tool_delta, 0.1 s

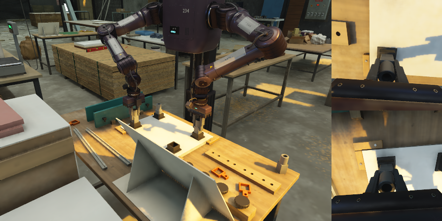R -161 547 1114, 0 100 0, 73 0 68, 29. L 165 547 1005, 0 100 0, -67 0 74, 29. Base. Camera 625, 0 42 91, 100 -1 0

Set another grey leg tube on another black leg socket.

R501500521500500500471 L500500520499501500472 B500500500
